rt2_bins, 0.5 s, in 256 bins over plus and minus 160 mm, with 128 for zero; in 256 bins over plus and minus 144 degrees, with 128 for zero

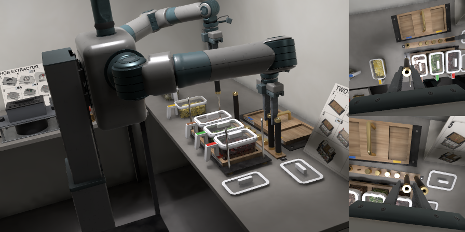R 641 -32 145, 0 0 -100, -1 -100 0, 42. L 558 297 313, 2 0 -100, 0 -100 0, 26. Base. Camera -117 -1295 820, 25 89 -39, 94 -32 -12

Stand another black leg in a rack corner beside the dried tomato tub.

0 128 128 128 128 128 128 254 128 128 128 128 128 128 255 128 128 128
